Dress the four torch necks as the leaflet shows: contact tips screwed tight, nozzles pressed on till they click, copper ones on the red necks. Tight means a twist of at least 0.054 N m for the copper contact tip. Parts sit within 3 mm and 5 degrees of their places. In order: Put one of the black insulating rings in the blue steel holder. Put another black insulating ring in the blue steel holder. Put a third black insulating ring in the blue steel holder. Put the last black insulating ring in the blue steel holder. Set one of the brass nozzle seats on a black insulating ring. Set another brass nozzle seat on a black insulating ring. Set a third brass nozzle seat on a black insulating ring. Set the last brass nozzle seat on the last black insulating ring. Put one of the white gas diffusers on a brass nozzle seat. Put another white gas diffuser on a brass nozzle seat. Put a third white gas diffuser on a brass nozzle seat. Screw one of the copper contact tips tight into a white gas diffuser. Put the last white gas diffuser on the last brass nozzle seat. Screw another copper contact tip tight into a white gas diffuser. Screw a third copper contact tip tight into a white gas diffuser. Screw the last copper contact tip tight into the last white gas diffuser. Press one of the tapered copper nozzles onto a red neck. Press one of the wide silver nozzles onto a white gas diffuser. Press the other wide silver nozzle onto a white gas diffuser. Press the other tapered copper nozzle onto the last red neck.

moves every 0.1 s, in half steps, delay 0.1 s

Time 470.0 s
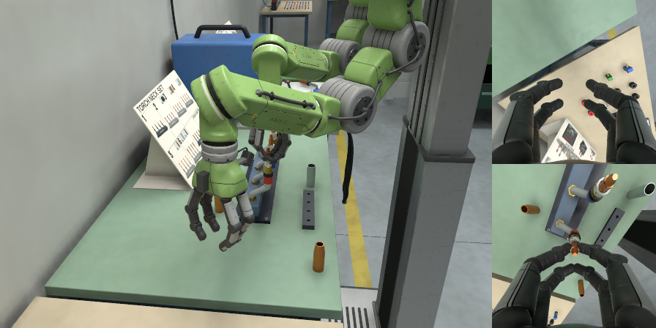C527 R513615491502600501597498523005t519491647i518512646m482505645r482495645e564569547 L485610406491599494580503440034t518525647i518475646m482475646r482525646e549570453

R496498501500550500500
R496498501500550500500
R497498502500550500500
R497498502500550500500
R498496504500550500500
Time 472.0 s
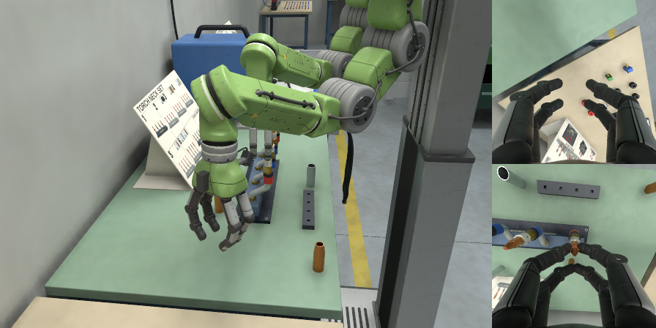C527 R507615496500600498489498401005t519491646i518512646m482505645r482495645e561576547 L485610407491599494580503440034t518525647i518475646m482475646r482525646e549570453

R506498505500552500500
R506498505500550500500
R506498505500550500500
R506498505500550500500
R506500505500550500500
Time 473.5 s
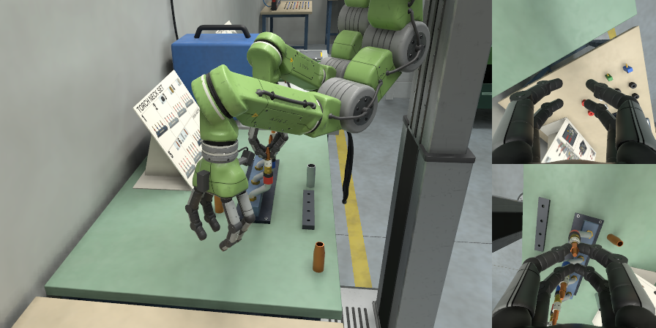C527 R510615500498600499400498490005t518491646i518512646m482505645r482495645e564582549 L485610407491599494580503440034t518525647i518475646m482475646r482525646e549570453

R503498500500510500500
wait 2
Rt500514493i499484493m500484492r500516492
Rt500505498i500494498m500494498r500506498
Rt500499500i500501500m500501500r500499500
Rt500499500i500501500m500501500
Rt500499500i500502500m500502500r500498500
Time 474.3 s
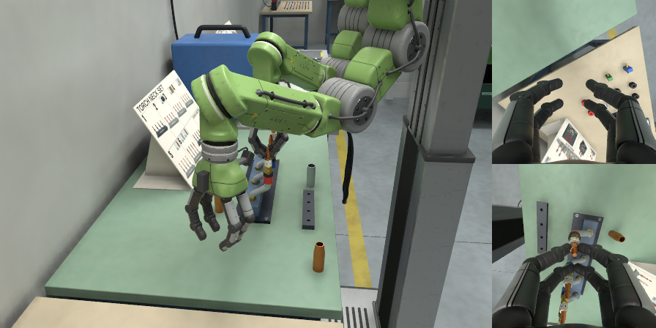C527 R511615500499600499400499495008t518489647i518514646m482507646r482493646e564582549 L485610406491599494580503440034t518525647i518475646m482475646r482525646e549570453

Rt500498500i500502500
Rt500495500i500506500m500507500r500493500
Rt500490499i500509500m500512500r500488500
Rt500492500i500507501r500489501
Ri500503501m500508501r500492501
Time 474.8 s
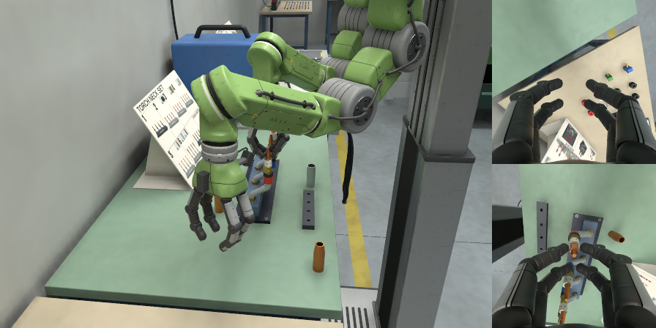C527 R510615500499600500400499495023t518481646i518520646m482515646r482485646e564582549 L485610406491599494580503440034t518525647i518475646m482475646r482525646e549570453

Ri500499500
R500498500500490500500
R500498500500478500500m500501500e500488500
R498498501500464500500r500499500e501482502
R496498501498454501500e501484502
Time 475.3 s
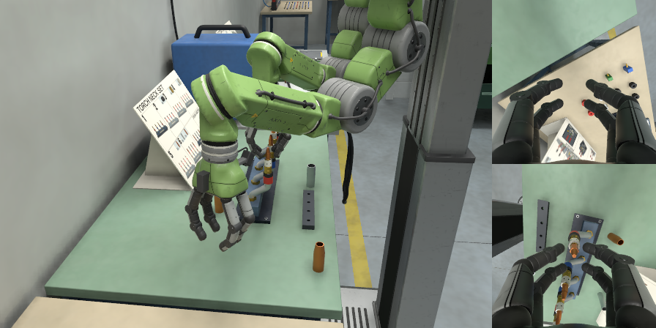C527 R510615500499600500401499483026t518479647i518521646m482520647r482480646e564580549 L485610406491599494580503440034t518525647i518475646m482475646r482525646e549570453

R494500502498444501500e498484501
R493498500500434500500e497482500
R493498497500432500500
R492498496500432500500
R492498496498432501500
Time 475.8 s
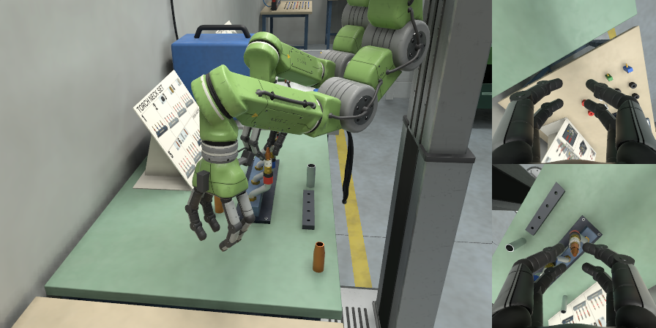C527 R508615499500600499427499432026t518479647i518521646m482521647r482479646e563576549 L485610406491599494580503440034t518525647i518475646m482475646r482525646e549570453

R495500496498434501500
R497500492500432500500
R498498490501432502500
R499498491498432501500
R501498492498432501500
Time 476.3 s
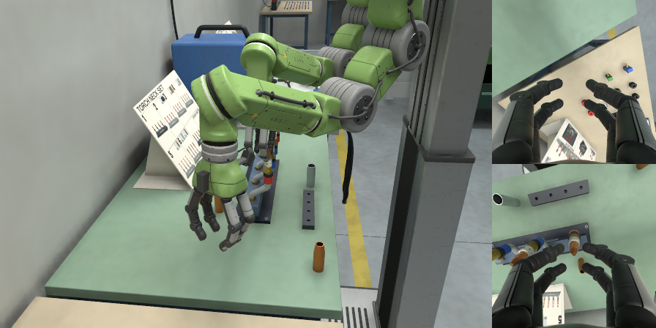C527 R507615496500600499482499402026t518479647i518521646m482521647r482479646e562573547 L485610406491599494580503440034t518525647i518475646m482475646r482525646e549570453

R503498491500432500500
R503500491500432500500
R504500492500432500500
R505498494500432500500
R507498493500432500500
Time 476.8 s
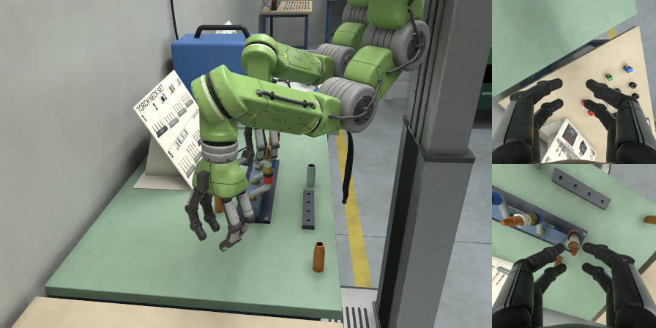C527 R508615493502600499545498411026t518479647i518521646m482521647r482479646e561571546 L485610406491599494580503440034t518525647i518475646m482475646r482525646e549570453

R508498494498432501500
R508498494498432501500e506484501
R511500495500432500500
R512498496500432500500
R512498496500432500500
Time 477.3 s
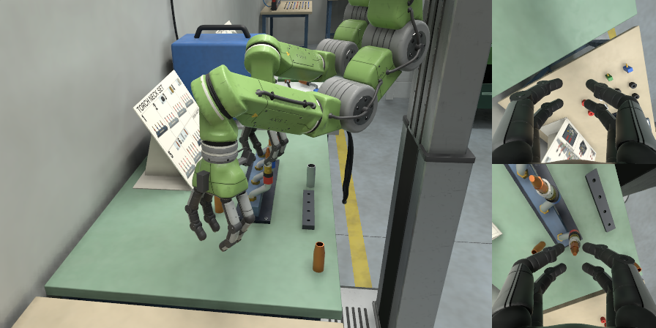C527 R510615491502600500590498456026t518479647i518521646m482521647r482479646e562567546 L485610406491599494580503440034t518525647i518475646m482475646r482525646e549570453

R512498496500432500500
R513500498500432500500
R513500501498432501500
R512500504498432501500
R512498504500432500500
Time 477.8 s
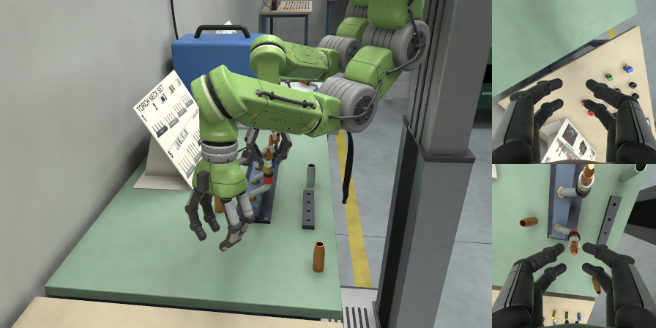C527 R513615491502600501598498520026t518479647i518521646m482521647r482479646e564565547 L485610406491599494580503440034t518525647i518475646m482475646r482525646e549570453

R511498505500432500500
R512498506500432500500
R510498508500432500500
R511500509500432500500
R511500512500432500500
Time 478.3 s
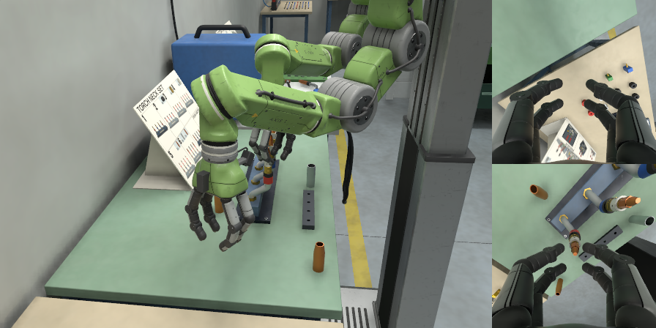C527 R515615493501600502566498575026t518479647i518521646m482521647r482479646e566563549 L485610406491599494580503440034t518525647i518475646m482475646r482525646e549570453

R508500511500432500500
R505498511500432500500
R505498511500432500500
R504498512500432500500
R502498513498432501500
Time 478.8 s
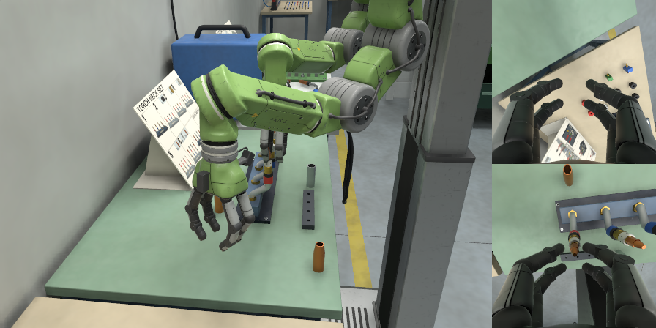C527 R516615496500600502508498600026t518479647i518521646m482521647r482479646e568561551 L485610406491599494580503440034t518525647i518475646m482475646r482525646e549570453

R502500513500434500500
R501500512500440500500
R500500510500446500500
R502500506500460500500e501506502
R502498503500474500500
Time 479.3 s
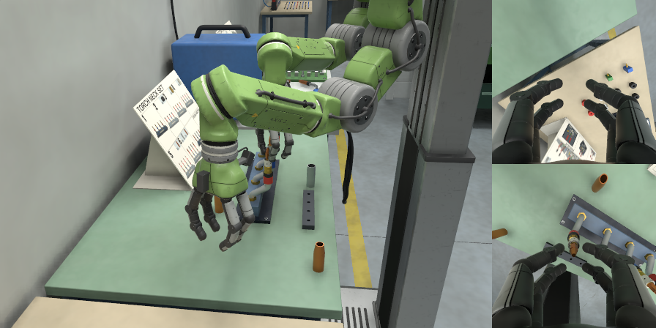C527 R515615499499600502453498588026t518479647i518521646m482521647r482479646e569560553 L485610406491599494580503440034t518525647i518475646m482475646r482525646e549570453

R502498503500486500500
hold
hold
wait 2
R504498502
hold
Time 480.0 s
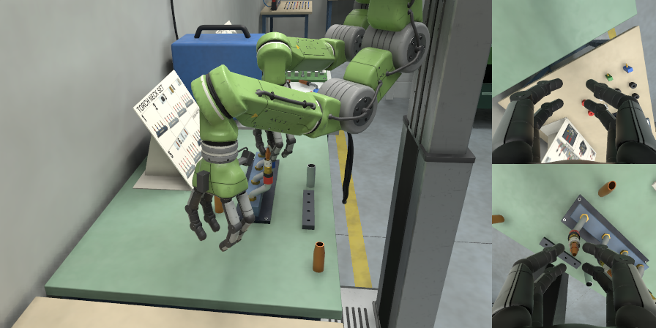C527 R515615499499600501446498584026t518479647i518521646m482521647r482479646e569560553 L485610406491599494580503440034t518525647i518475646m482475646r482525646e549570453

Rt500503500i500498500m500497500r500503500
Rt500506500i500496500m500495500r500505500
Ri500496500
Rt500506500i500496500m500495500r500505500
Rt500506500i500496500m500495500r500505500
Rt500506500i500496500m500495500r500505500
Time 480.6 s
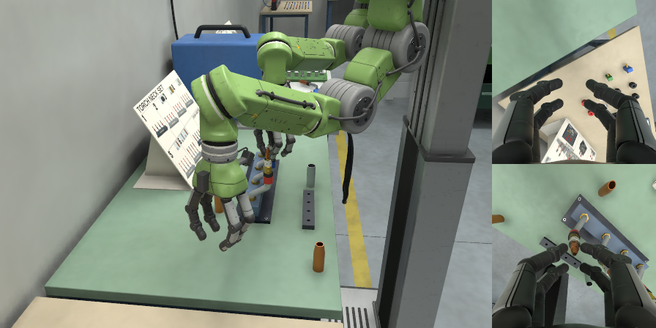C527 R515615499499600501446498584015t518486647i518517646m482515647r482485647e569560553 L485610406491599494580503440034t518525647i518475646m482475646r482525646e549570453

Rt500506500i500496500m500495500r500505500
Rt500501500i500496500m500495500r500505500
Ri500501500m500495500r500505500
Rm500495500r500505500
Rt500502499i500498500m500497500r500503500
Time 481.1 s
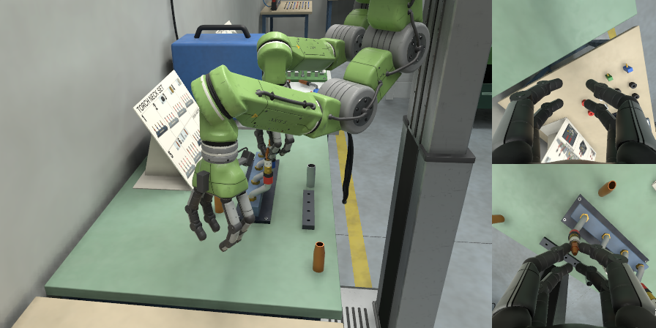C527 R515615499499600501446498584010t518489647i518514647m482508647r482492647e569560553 L485610406491599494580503440034t518525647i518475646m482475646r482525646e549570453

Rt500509496i500489496m500492496r500508496
Rt500515493i500480491m500483490r500517490
R503498500500508500500t500519490i500475487m500477486r500522486
R504498499498516501500t500518491r500521488
R503498498498526501500i500476488m500479488
R504498495500534500500
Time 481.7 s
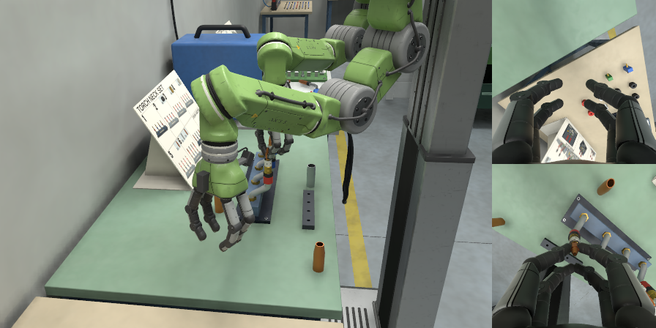C527 R515615499499600501453499588005t518491646i518512646m482505645r482495645e569561553 L485610406491599494580503440034t518525647i518475646m482475646r482525646e549570453

R504498495500542500500
R504496495500548500500
R503496493501552502500
R501496494501552502500
R501496494498550501500
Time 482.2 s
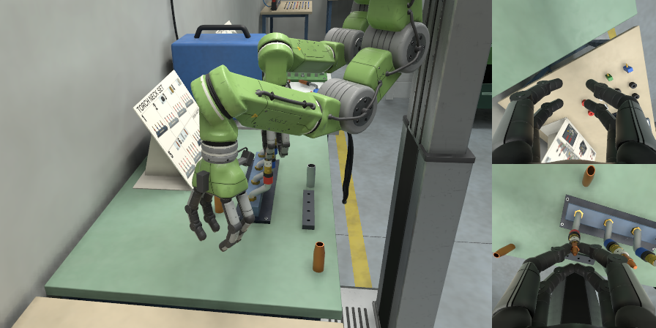C527 R516615497500600502494498600005t518491646i518513646m482505645r482495645e568562551 L485610406491599494580503440034t518525647i518475646m482475646r482525646e549570453

R501496494498550501500
R499496496500550500500
R498496494500550500500
R498496494500552500500
R497496495501552502500
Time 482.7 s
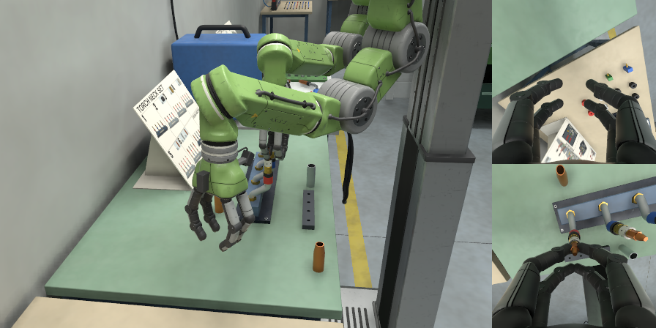C527 R516615494501600502541498591005t518491646i518513646m482505645r482495645e567565550 L485610406491599494580503440034t518525647i518475646m482475646r482525646e549570453

R498498497501550502500
R498496497498550501500
R498496497498550501500
R497498500500550500500
R496498501500550500500
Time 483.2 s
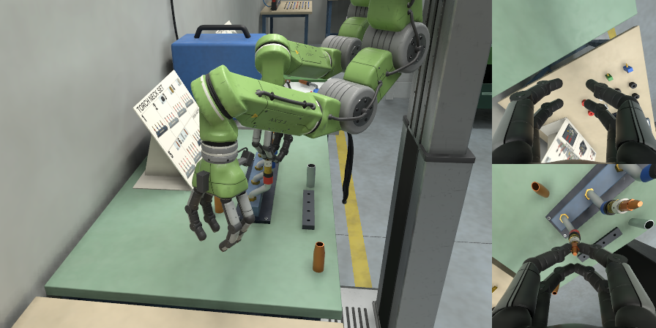C527 R515615493501600501578498562005t518491646i518512646m482505645r482495645e565567548 L485610406491599494580503440034t518525647i518475646m482475646r482525646e549570453

R496498501501550502500
R496498501501550502500
R494498502500552500500
R494498502500550500500
R494498502500550500500
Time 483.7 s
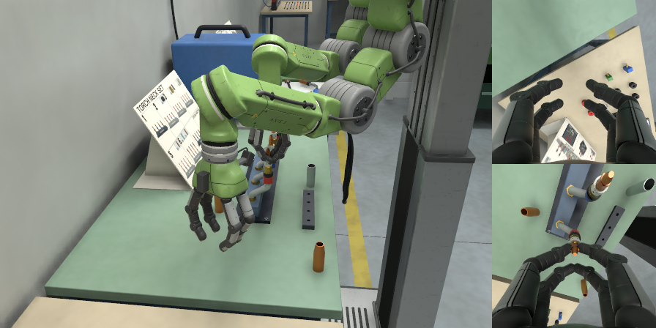C527 R513615491502600501598498518005t518491646i518512646m482505645r482495645e564569547 L485610406491599494580503440034t518525647i518475646m482475646r482525646e549570453

R495496503500550500500
R496496505500550500500
R498498504500550500500
R498498504500550500500
R499498506500550500500
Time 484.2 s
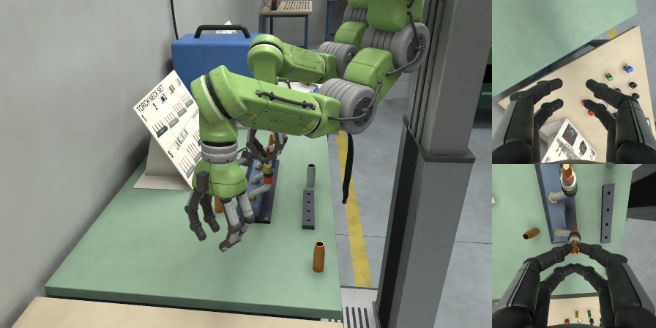C527 R511615491502600500596498471005t518491646i518512646m482505645r482495645e562571546 L485610406491599494580503440034t518525647i518475646m482475646r482525646e549570453

R499498506500552500500
R499498506502552499500
R499498506502550499500
R501498504500550500500
R502498506500550500500
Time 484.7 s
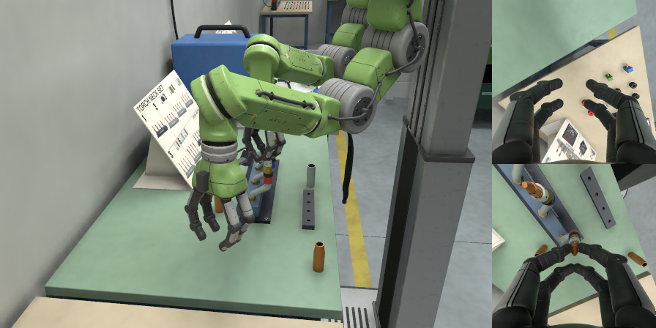C527 R509615492502600499571498430005t518491646i518512646m482505645r482495645e561573546 L485610406491599494580503440034t518525647i518475646m482475646r482525646e549570453

R502498506500550500500
R500498507500550500500
R500498507500550500500
R502498506500550500500e500498503
R502498506500550500500
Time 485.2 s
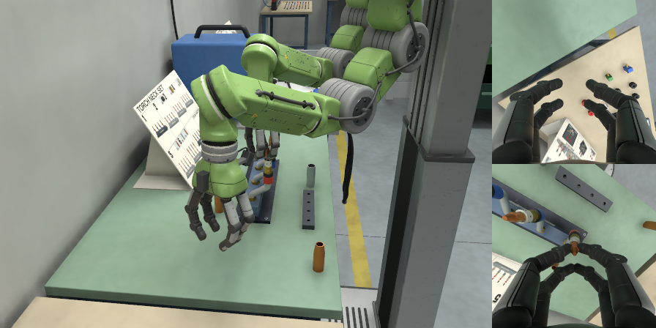C527 R507615494501600499531499405005t518491646i518512646m482505645r482495645e561574546 L485610406491599494580503440034t518525647i518475646m482475646r482525646e549570453

R503500508500550500500
R503498508500552500500
R505498507499552498500
R506500508498550501500
R506500508500550500500
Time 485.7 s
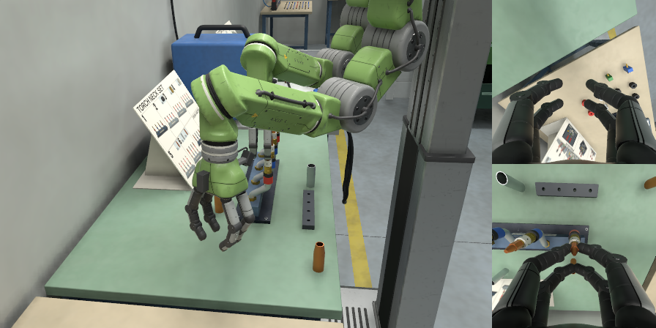C527 R507615496500600498483499401005t518491646i518512646m482505645r482495645e562576547 L485610407491599494580503440034t518525647i518475646m482475646r482525646e549570453

R506500508500550500500
R507500507500550500500
R507500507500550500500
R507500507500550500500
R509500506500552500500t501517491i499477488
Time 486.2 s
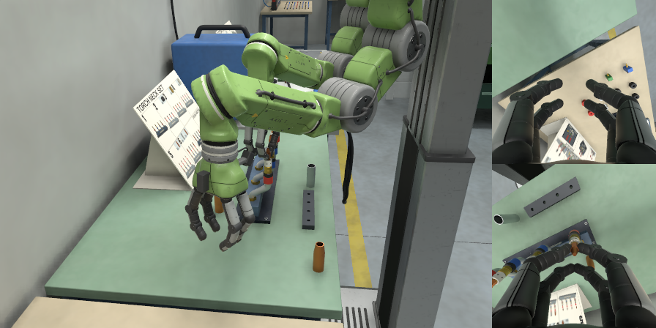C527 R507615498499600499440498420005t518491646i518512646m482505645r482495645e563578548 L485610406491599494580503440034t518525647i518475646m482475646r482525646e549570453

R509500503500550500500i499476488e505500504
R509498503500550500500i499477488e505498504
R509498503500550500500i499477488e506498505
R509498503500550500500i499477488e506498505
R511498502500550500500i499477488
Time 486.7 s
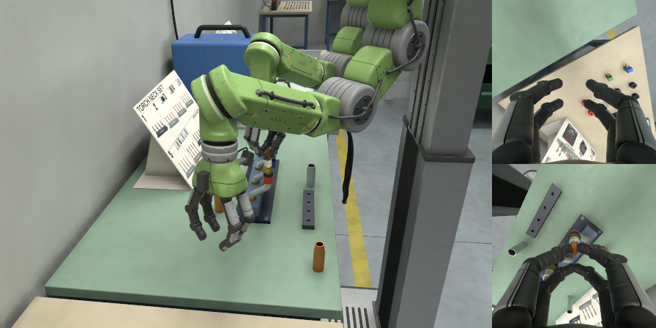C527 R509615500499600499410499457005t518491646i518512646m482505645r482495645e564578550 L485610407491599494580503440034t518525647i518475646m482475646r482525646e549570453

R510498500498546501500i499477488
R509498499498540501500i499476488
R507498500500528500500i499477488
R504498499500518500500i499477488
R503498498500510500500i499476488
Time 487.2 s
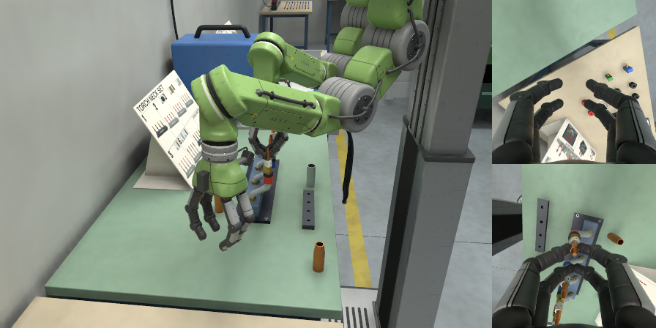C527 R510615500498600500400498492005t518491646i518512646m482505645r482495645e565579550 L485610407491599494580503440034t518525647i518475646m482475646r482525646e549570453

Ri499477488
Ri499477488
Ri499476488
Rt500513494i499482492m500484492r500516492
Rt500505499i500494498m500494498r500506498
Rt500499500i500501500m500501500r500499500
Rt500499500i500501500m500501500
Rt500498499i500502499m500502499r500498499
Rt500498499m500502499r500498499
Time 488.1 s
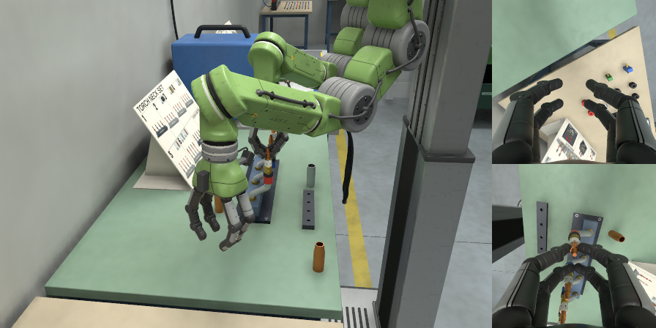C527 R511615500498600500400498495009t518488647i518514647m482507646r482493646e565579550 L485610406491599494580503440034t518525647i518475646m482475646r482525646e549570453

Rt500495500i500505500m500507500r500493500
R502498503t501491500i500509501m500512501r500488501
Ri500507501m500511501
Ri500503500m500508501r500492501
Rt500499500
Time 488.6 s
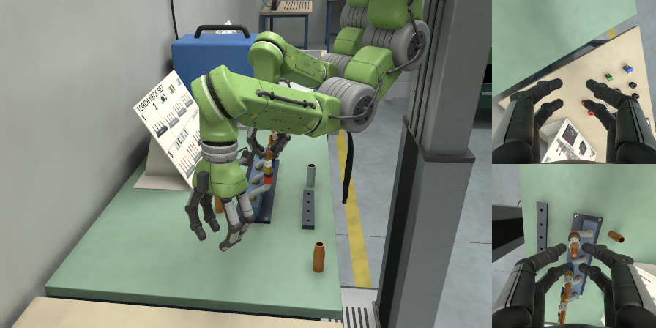C527 R511615500498600500400498495026t519479646i518522647m482518646r482482646e565579550 L485610406491599494580503440034t518525647i518475646m482475646r482525646e549570453

Ri500499500
hold
R501498502500490500500
R500498503500478500500
R497498502500466500500
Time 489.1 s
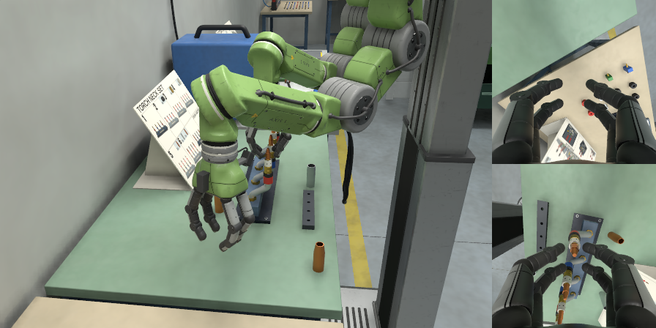C527 R510615500498600500401498487026t519479647i518521646m482520647r482480646e565578550 L485610406491599494580503440034t518525647i518475646m482475646r482525646e549570453

R494498502500454500500
R493498500500442500500
R494498499500434500500
R496498498498432501500
R495500496498432501500
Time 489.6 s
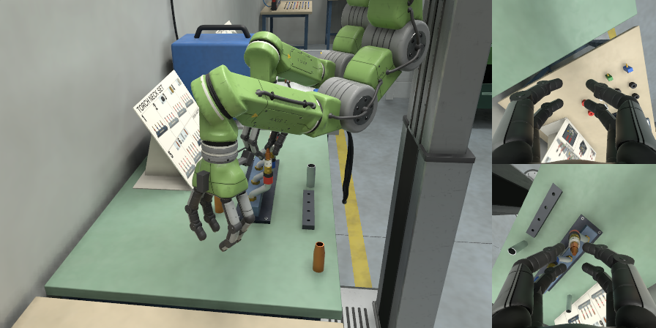C527 R508615499499600499422498437025t519479647i518521646m482520647r482480646e564576549 L485610406491599494580503440034t518525647i518475646m482475646r482525646e549570453

R494500495500432500500
R494498495500432500500
R495498493500432500500
R497500492500432500500
R499500491500432500500
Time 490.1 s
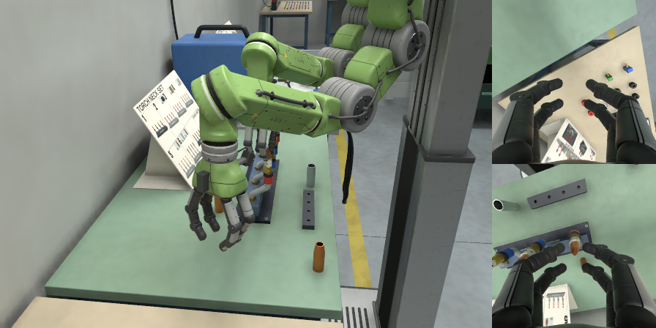C527 R507615496500600499476499403025t519479647i518521646m482520647r482480646e562574548 L485610406491599494580503440034t518525647i518475646m482475646r482525646e549570453

R500500493498432501500e498484497
R501498492498432501500
R504498492500432500500
R504498492500432500500
R504498492500434500500
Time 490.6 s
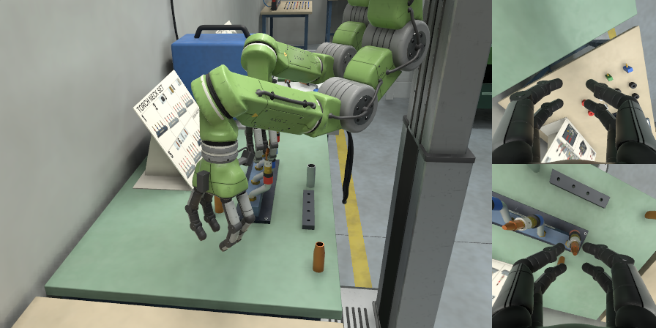C527 R507615494501600499540498408025t519479647i518521646m482520647r482480646e561570546 L485610406491599494580503440034t518525647i518475646m482475646r482525646e549570453

R506498491500434500500
R507500493498432501500
R510498493498432501500
R514498495500432500500
R514498495500432500500
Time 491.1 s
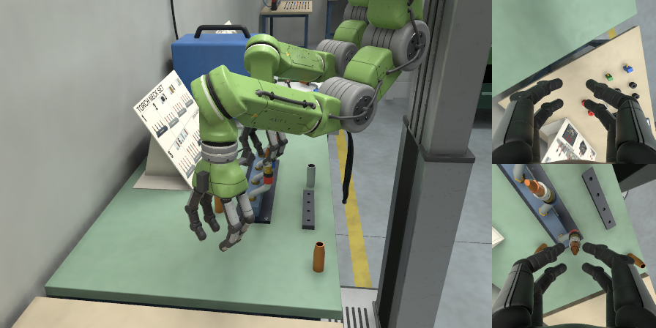C527 R510615492502600500587498450025t519479647i518521646m482520647r482480646e562568546 L485610406491599494580503440034t518525647i518475646m482475646r482525646e549570453

R512500496500432500500
R512498496500432500500
R512498499500432500500
R513500501500432500500
R513498501498432501500
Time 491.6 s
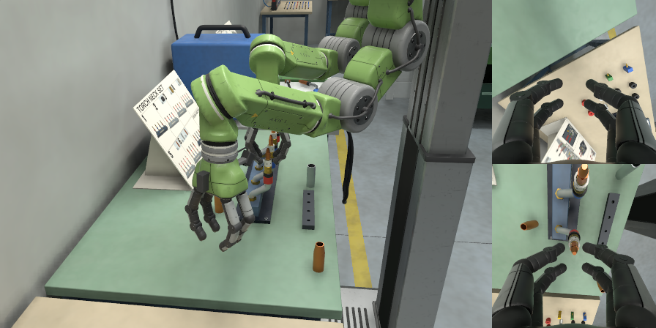C527 R513615491502600501599498513025t519479647i518521646m482520647r482480646e564566547 L485610406491599494580503440034t518525647i518475646m482475646r482525646e549570453

R512498504498432501500
R512500506500432500500
R510500508500432500500e507484507
R510498508500432500500
R510500510500432500500
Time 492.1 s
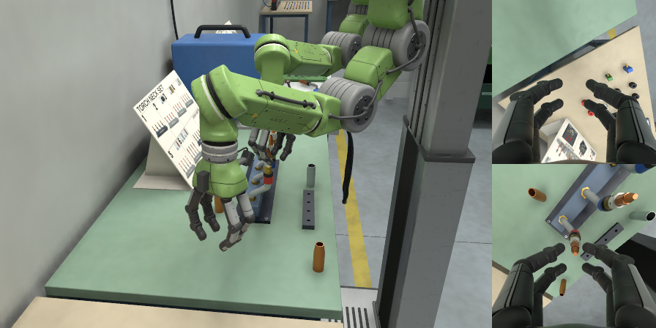C527 R515615493501600501571498570025t519479647i518521646m482520647r482480646e566563549 L485610406491599494580503440034t518525647i518475646m482475646r482525646e549570453

R508500511500432500500
R507498510500434500500
R507498510500432500500
R505498511500432500500
R506500513500432500500
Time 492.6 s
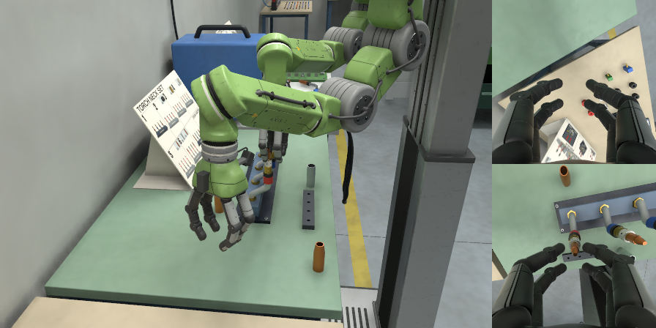C527 R516615496500600502514498599025t519479647i518521646m482520647r482480646e568560551 L485610406491599494580503440034t518525647i518475646m482475646r482525646e549570453

R504500512500432500500
R502500513500434500500
R501498512500440500500e503502505
R501498509500448500500e502502503
R499498506500460500500
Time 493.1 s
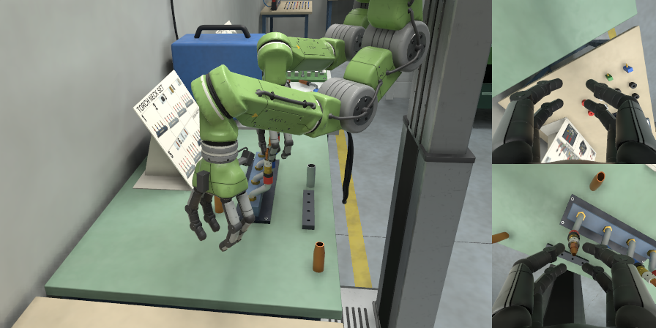C527 R515615498499600502457498590025t519479647i518521646m482520647r482480646e569559553 L485610406491599494580503440034t518525647i518475646m482475646r482525646e549570453

R501500504498472501500
R502500503498486501500
R502498503500496500500
hold
hold
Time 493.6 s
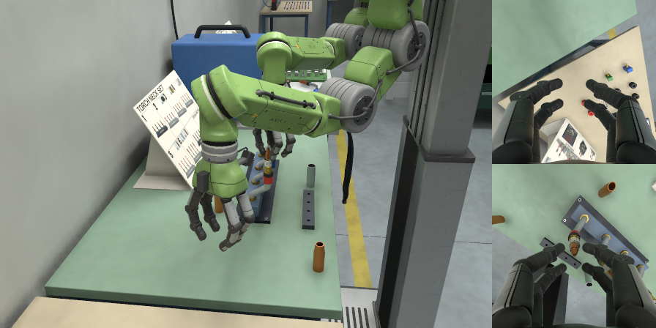C527 R515615499499600501446498584025t519479647i518521646m482520647r482480646e569559553 L485610406491599494580503440034t518525647i518475646m482475646r482525646e549570453

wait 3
Rt500503500i500497500m500497500r500502500
Rt500505500i500495500m500495500r500504500
hold
Rt500505500i500495500m500495500r500504500
Rt500505500i500495500m500495500r500504500
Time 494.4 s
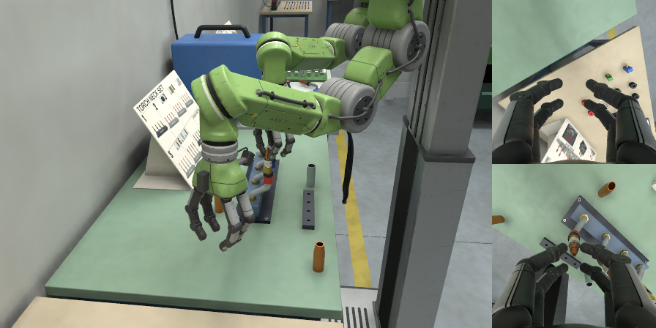C527 R515615499499600501446498584016t519484646i518516647m482516647r482483646e569559553 L485610406491599494580503440034t518525647i518475646m482475646r482525646e549570453

Rt500505500i500495500m500495500r500504500
Rt500505500i500495500m500495500r500504500
Rt500502500i500499500m500495500r500504500
Rt500499500m500495500r500504500
Ri500500499m500495500r500504500
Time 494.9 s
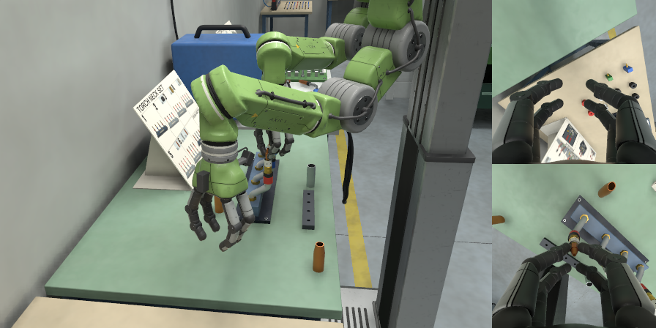C527 R515615499499600501446498584009t519488647i518514647m482509647r482489646e569559553 L485610406491599494580503440034t518525647i518475646m482475646r482525646e549570453

Rm500495500r500505500
Rr500505500
Rr500505500
R504498499500508500500t500505498i500494498m500494497r500505497
R504498499500516500500t500511495i500485493m500484491r500514492
R505500497500526500500t500517492i500476489m500476486r500522487
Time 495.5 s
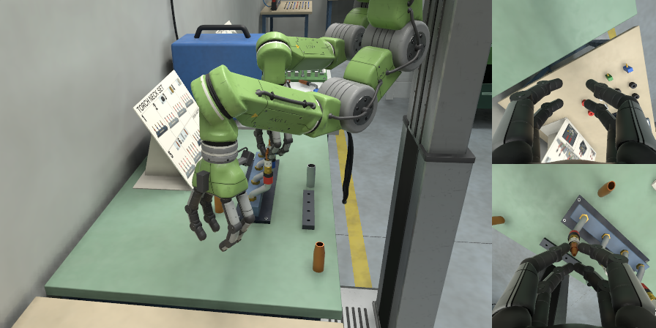C527 R515615499499600501449498586008t519489646i518513646m482505647r482493647e569559553 L485610406491599494580503440034t518525647i518475646m482475646r482525646e549570453

R505500497500534500500t500516492i500476488m500476486r500523487
R505498497500542500500
R505498494498548501500r500522488
R505498494498550501500
R504498495500550500500
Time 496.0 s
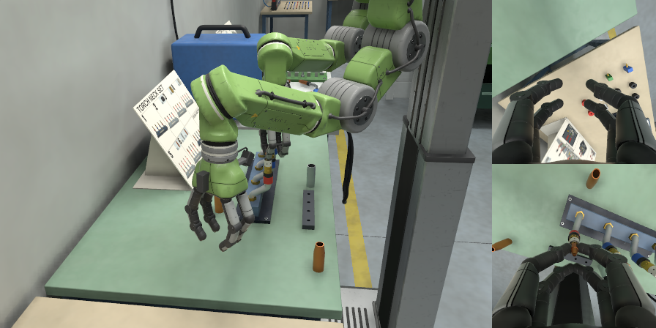C527 R516615497499600501484499599005t519490646i518512646m482504646r482494646e569561552 L485610406491599494580503440034t518525647i518475646m482475646r482525646e549570453

R503498493500550500500
R503498493500550500500
R503496493500552500500
R501496494500552500500
R501498494500550500500
